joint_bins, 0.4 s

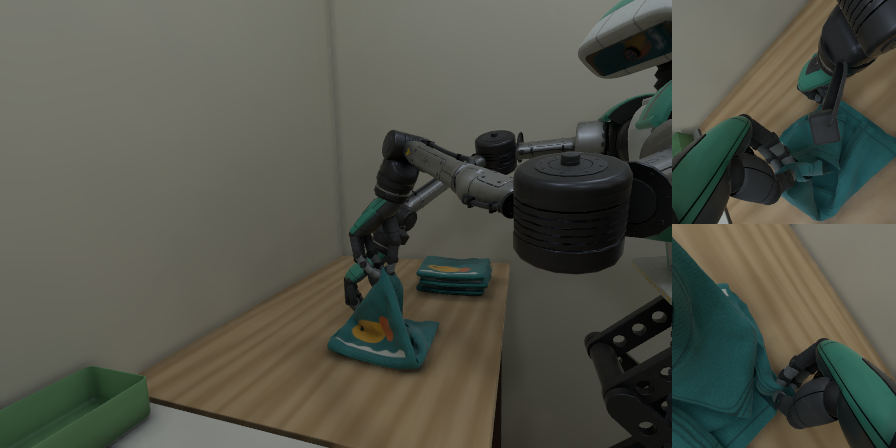R joints 98 11 -115 70 78 -44 45, 589 40 828, -13 -6 -99, 90 42 -14, 0, tips 16 43 122, 20 58 125, 4 57 125, -13 52 122, -28 55 109. L joints 76 50 -63 108 65 -86 42, 507 161 960, -24 4 -97, -95 18 24, 1, tips 15 -40 123, 21 -56 125, 4 -57 124, -13 -53 122, -28 -55 109. Torso joints 246. Base. Camera 287 871 1160, 40 -90 -15, -92 -40 -6

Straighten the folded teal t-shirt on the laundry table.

130 132 127 136 125 128 132 49 127 108 133 129 142 131 128 136 130 128 137 128 128 136 128 128 128 128 128 128 128 128 0 128 128 128 128 128 128 128 128 128 128 128 128 128 128 128 128 128 128 128
